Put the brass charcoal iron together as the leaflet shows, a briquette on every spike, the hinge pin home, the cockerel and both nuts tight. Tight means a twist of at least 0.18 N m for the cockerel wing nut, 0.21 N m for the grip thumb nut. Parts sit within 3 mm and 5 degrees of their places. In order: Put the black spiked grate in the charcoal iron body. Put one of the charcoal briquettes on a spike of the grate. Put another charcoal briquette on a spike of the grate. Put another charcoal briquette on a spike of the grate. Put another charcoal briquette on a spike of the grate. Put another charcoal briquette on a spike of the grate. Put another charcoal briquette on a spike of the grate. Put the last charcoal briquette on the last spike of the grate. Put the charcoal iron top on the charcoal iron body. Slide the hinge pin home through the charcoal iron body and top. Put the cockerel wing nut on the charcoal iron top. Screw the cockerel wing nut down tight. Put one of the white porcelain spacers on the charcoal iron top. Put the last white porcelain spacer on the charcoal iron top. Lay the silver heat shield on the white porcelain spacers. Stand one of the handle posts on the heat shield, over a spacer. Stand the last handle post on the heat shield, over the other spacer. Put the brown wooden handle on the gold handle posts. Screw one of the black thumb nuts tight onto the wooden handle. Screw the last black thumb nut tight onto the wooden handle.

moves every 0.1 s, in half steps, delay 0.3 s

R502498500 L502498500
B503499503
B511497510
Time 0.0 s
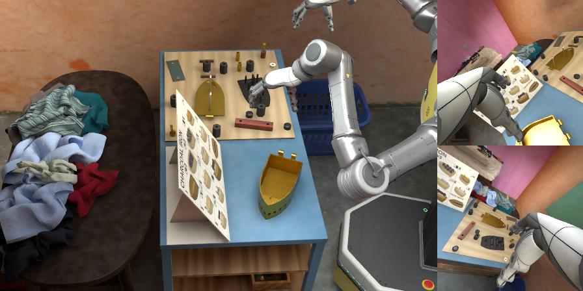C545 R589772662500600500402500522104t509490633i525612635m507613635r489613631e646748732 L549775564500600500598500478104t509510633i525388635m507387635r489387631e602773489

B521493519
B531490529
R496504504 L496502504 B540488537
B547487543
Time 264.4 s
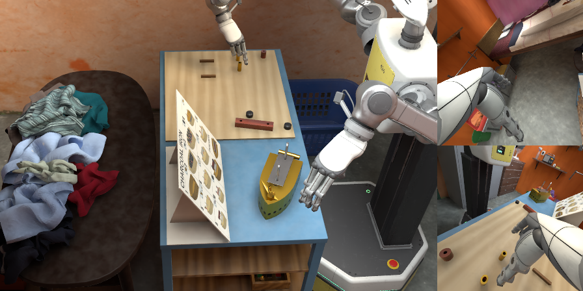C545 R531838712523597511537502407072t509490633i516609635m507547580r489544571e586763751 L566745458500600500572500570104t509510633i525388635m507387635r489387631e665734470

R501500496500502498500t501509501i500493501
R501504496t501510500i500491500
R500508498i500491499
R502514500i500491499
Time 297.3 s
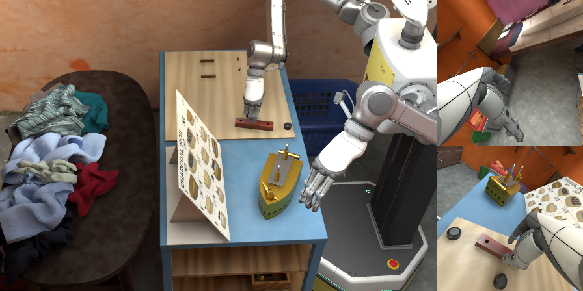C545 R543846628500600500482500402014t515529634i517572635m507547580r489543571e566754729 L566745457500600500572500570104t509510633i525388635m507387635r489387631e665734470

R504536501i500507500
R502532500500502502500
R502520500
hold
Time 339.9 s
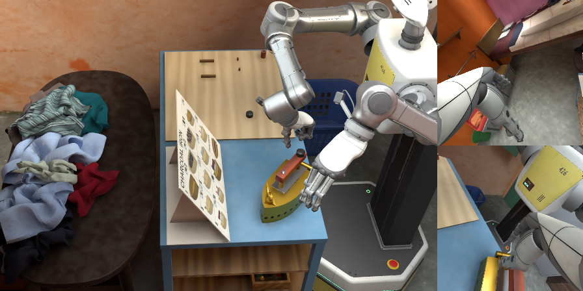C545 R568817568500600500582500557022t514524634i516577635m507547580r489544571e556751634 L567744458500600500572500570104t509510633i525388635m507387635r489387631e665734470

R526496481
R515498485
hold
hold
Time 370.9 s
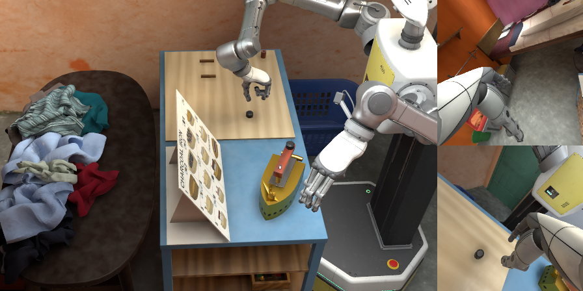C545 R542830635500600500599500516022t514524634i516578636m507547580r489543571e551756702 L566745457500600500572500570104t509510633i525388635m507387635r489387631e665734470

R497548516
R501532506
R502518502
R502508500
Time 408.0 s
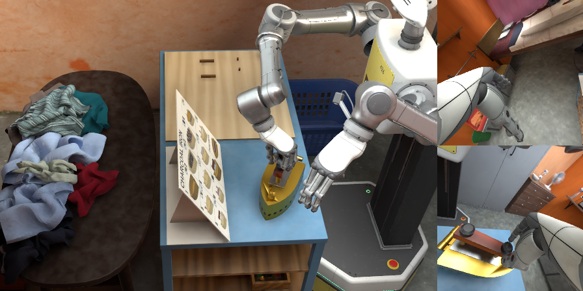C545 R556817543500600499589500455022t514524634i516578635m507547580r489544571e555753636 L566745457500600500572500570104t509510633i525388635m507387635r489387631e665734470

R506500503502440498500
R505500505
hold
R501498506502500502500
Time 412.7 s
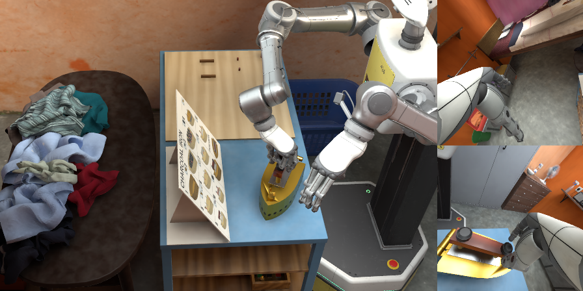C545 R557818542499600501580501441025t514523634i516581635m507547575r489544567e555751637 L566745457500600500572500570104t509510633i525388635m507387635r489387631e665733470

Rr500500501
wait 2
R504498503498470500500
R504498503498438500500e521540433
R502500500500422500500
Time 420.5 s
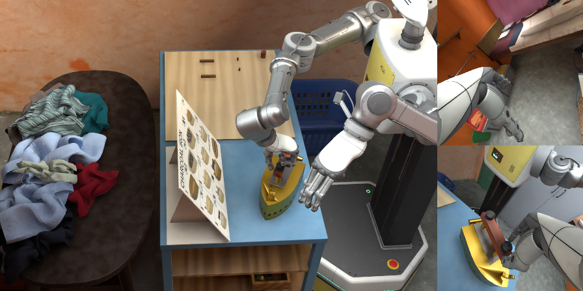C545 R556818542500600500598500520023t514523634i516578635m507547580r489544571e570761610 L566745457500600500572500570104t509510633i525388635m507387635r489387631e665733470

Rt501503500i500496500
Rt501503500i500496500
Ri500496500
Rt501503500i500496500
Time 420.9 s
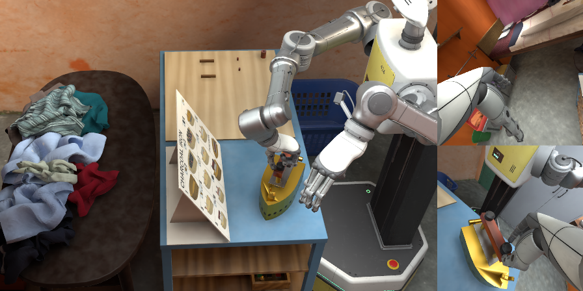C545 R557818542499600500598501521018t515527634i516575635m507547580r489544571e569761611 L566745457500600500572500570104t509510633i525388635m507387635r489387631e665733470

Ri500496500
R503498505500516500500t501503501i500501500
R503498505500544500500t500509498i501490497m500500499r500500499e468492541
R501498504500564500500t502520494i503479493m500500497r500500497
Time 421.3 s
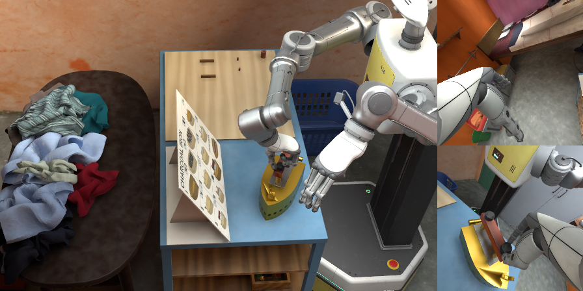C545 R557818542499600500598501521013t515530634i517571635m507547580r489544571e569761611 L566745457500600500572500570104t509510633i525388635m507387635r489387631e665733470

R501498506500570500500t503531487i505470487m500500496
R503496507498566498500t504536484i506467484r500500497e460484570
R503496507498560498500t504537483i506466483m500500497r500500497
R503496507498554500500t504537483m500500497r500500497
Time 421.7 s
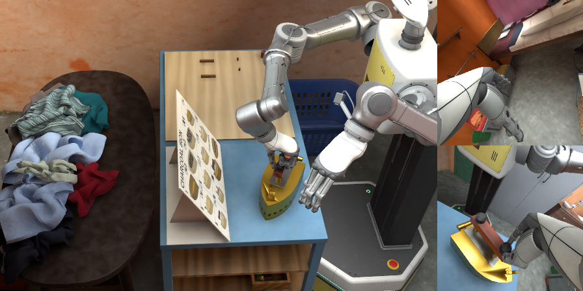C545 R557818542499600501599501489010t515531634i517568635m507547578r489544569e563759619 L566745457500600500572500570104t509510633i525388635m507387635r489387631e665733470

R501494506498550500500t505537483m500500497r500500497e483474548
R501494504498538500500t505538483i505468484m500500497r500501497
Rt505538483m500500497r500501497
Rt505538483m500500497r500501497
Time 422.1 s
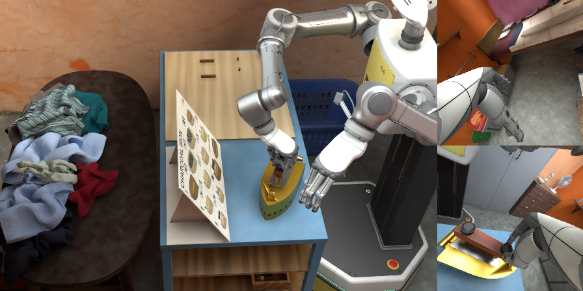C545 R557818542499600501587501451010t515531634i518566634m507547574r489544565e556755633 L566745457500600500572500570104t509510633i525388635m507387635r489387631e665733470

Rt505539482m500501497r500501498
Rt505539483r500501499
Rt502521494i501483494m500500499
R502496502500506500500t500499500i500499500m500499502r500499501
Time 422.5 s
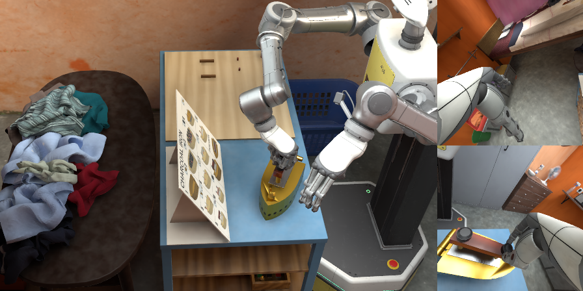C545 R557818542500600501581501442010t515530634i519567634m507547570r489545561e555752637 L566745457500600500572500570104t509510633i525388635m507387635r489387631e665733470

Ri500501500m500499502r500499501
hold
Rt500500499
Ri500500499
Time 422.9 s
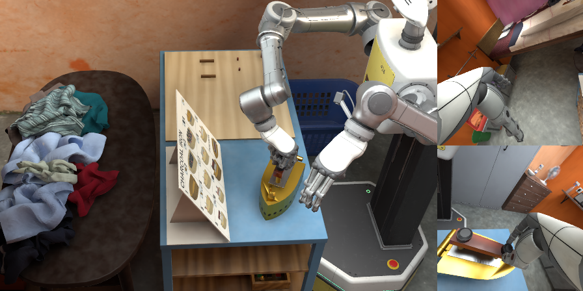C545 R557818543500600501581501441013t515528634i519568635m507547569r489545561e555752637 L566745457500600500572500570104t509510633i525388635m507387635r489387631e665733470

Rt499496500i500504500
Rt499493500i499509500m500500505r500499505
R502498502t499495501i498510501m500500507r500499506
Rt500499500i498505500m499500507r500499506
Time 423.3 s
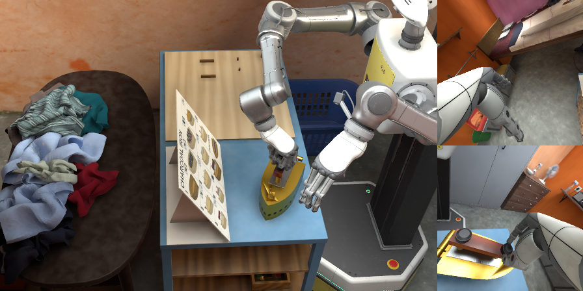C545 R557818542500600501580501440015t515527634i519570634m507547570r489545562e554751638 L566745457500600500572500570104t509510633i525388635m507387635r489387631e665733470

Ri499500500m499500505r500500505
hold
Rt500501500
hold
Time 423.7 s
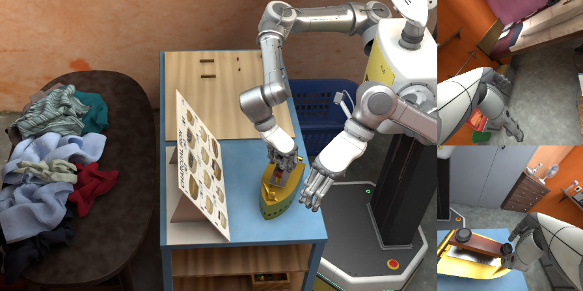C545 R557818542500600501580501440024t514522634i517579635m507547578r489543568e554751638 L566745457500600500572500570104t509510633i525388635m507387635r489387631e665733470

hold
R503480505t499495500i499505500
R505462507t499491500i500508500
R513454519t499490500i500509500
R521456531m500500501e499466526
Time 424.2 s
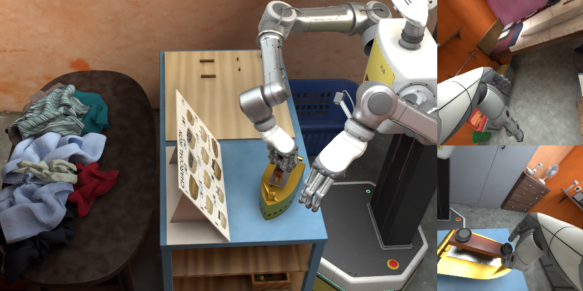C545 R557817542500600501580501440023t514524634i517578635m506547579r489544571e555751638 L566745457500600500572500570104t509510633i525388635m507387635r489387631e665733470

R528458544
R536454556
R543450563
R544450566e502454562
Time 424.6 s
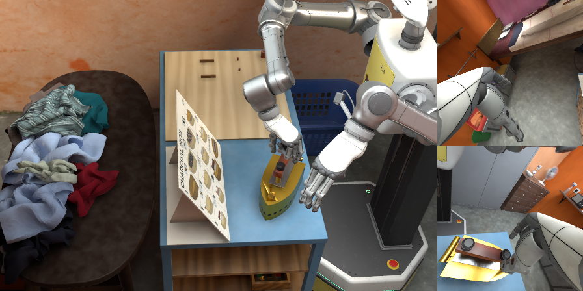C545 R560809546499600501580501440038t512513634i517588635m506547580r489544571e554746642 L566745457500600500572500570104t509510633i525388635m507387635r489387631e665733470

R539454559e506458552
R533462549e506468544
R524474535
R516484523
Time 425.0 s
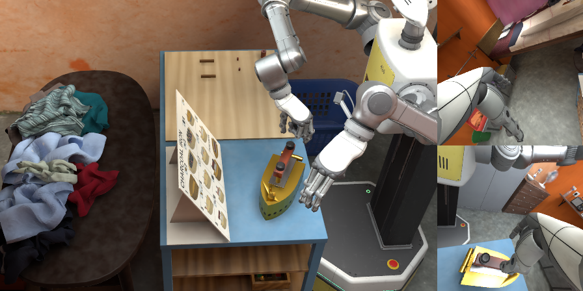C545 R568799559499600500580501440038t512513634i517588635m506547580r489544571e554736655 L566745457500600500572500570104t509510633i525388635m507387635r489387631e665733470

R508492512
hold
hold
hold
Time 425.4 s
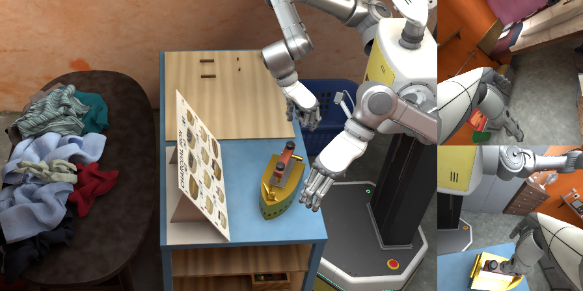C545 R572794565499600500580501440038t512513634i517588635m506547580r489544571e555730663 L566745457500600500572500570104t509510633i525388635m507387635r489387631e665733470

hold
hold
hold
hold
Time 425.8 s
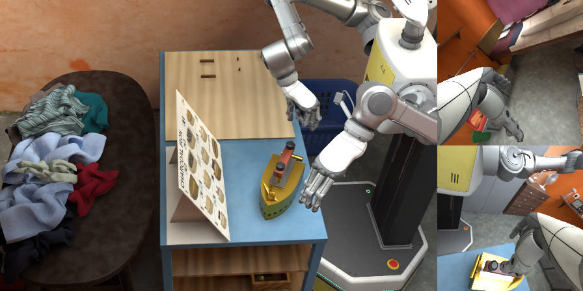C545 R572794565500600501580501440038t512513634i517588635m506547580r489544571e555730663 L566745457500600500572500570104t509510633i525388635m507387635r489387631e665733470

hold
hold
hold
hold
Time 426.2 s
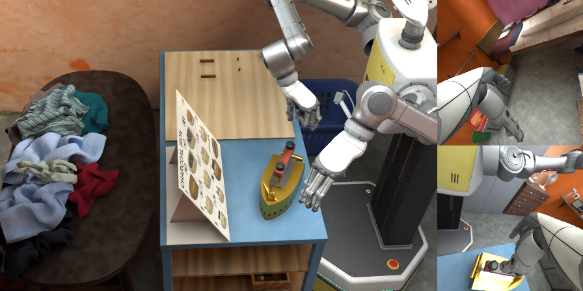C545 R572794565500600501580501440038t512513634i517588635m506547580r489544571e555730663 L566745457500600500572500570104t509510633i525388635m507387635r489387631e665733470

done
